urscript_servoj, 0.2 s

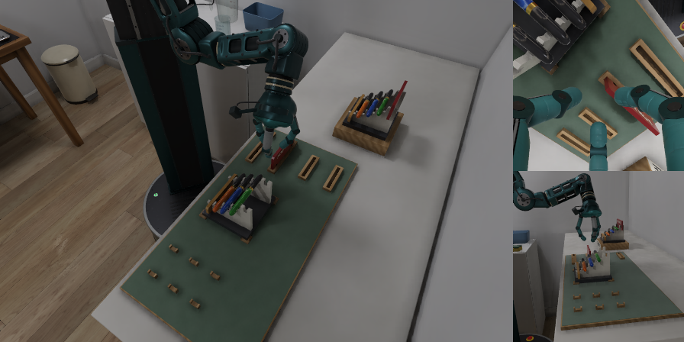R joints -42 18 94 -40 -100 -113, 427 216 976, -1 -2 -100, -81 59 0, 39, tips 0 -28 152, 24 14 153, -24 14 153. Torso joints 825. Base. Camera 922 6 1526, -60 20 -77, 32 95 0
servoj([-0.7291, 0.3080, 1.6325, -0.6964, -1.7403, -1.9789])
rq_move(188)
set_thumb([0.000, -0.028, 0.152])
set_index([0.024, 0.014, 0.153])
set_middle([-0.024, 0.014, 0.153])
set_torso([0.825])
set_base([0.000, 0.000, 0.0000])

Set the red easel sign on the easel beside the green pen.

servoj([-0.7988, 0.2620, 1.6560, -0.6663, -1.6706, -2.0025])
set_index([0.024, 0.013, 0.153])
